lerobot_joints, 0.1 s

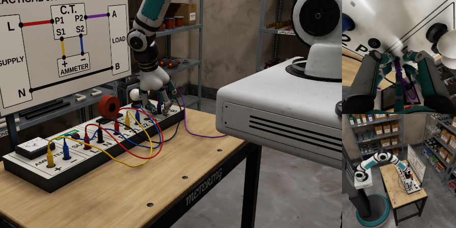R joints 7 48 97 -32 36 108, 614 -144 863, 1 -31 -95, 2 -95 31, 38, tips 0 -28 147, 26 -8 146, 16 22 146, -16 22 147, -26 -8 146. Torso joints 739. Base. Camera -137 677 1267, 61 -71 -36, -76 -65 -1
{"j1.pos": 6.8, "j2.pos": 48.1, "j3.pos": 96.9, "j4.pos": -31.7, "j5.pos": 36.1, "j6.pos": 108.2, "grip.pos": 24, "thumb_x.pos": 0.0, "thumb_y.pos": -27.7, "thumb_z.pos": 146.9, "index_x.pos": 26.1, "index_y.pos": -8.2, "index_z.pos": 146.4, "middle_x.pos": 16.1, "middle_y.pos": 21.6, "middle_z.pos": 146.4, "ring_x.pos": -16.0, "ring_y.pos": 21.7, "ring_z.pos": 147.0, "little_x.pos": -25.7, "little_y.pos": -8.4, "little_z.pos": 146.3, "t1.pos": 738.5, "forward.pos": 0.0, "left.pos": 0.0, "turn_left.pos": 0.0}

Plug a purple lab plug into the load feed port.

{"j1.pos": 6.9, "j2.pos": 47.8, "j3.pos": 97.2, "j4.pos": -31.6, "j5.pos": 36.3, "j6.pos": 108.0, "grip.pos": 26, "thumb_x.pos": 0.0, "thumb_y.pos": -32.4, "thumb_z.pos": 148.6, "index_x.pos": 26.3, "index_y.pos": -8.2, "index_z.pos": 146.4, "middle_x.pos": 16.1, "middle_y.pos": 21.7, "middle_z.pos": 146.4, "ring_x.pos": -15.4, "ring_y.pos": 21.3, "ring_z.pos": 146.2, "little_x.pos": -26.3, "little_y.pos": -8.6, "little_z.pos": 146.7, "t1.pos": 738.5, "forward.pos": 0.0, "left.pos": 0.0, "turn_left.pos": 0.0}
